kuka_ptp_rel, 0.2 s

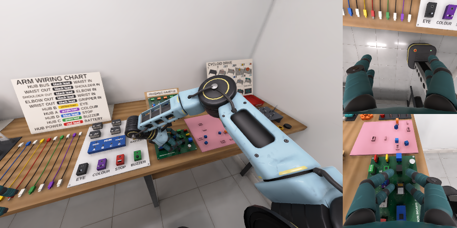R joints 106 7 -126 86 -82 106 76, 450 -173 847, -6 -75 -66, -100 10 -2, 22, tips 19 -19 131, 19 19 131, -19 20 131, -19 -20 131. L joints 101 90 -74 125 -74 112 -52, 333 360 991, 0 0 -100, 0 -100 0, 112, tips 19 66 131, 19 -66 131, -19 -66 131, -19 66 131. Torso joints 592. Base. Camera 133 -28 1303, 72 -27 -63, -35 -94 0

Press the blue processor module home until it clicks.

R: PTP_REL {A1 0.56, A2 0.28, A3 0.27, A4 0.53, A5 0.28, A6 0.35, A7 0.03}
R: GRIP(22.3)
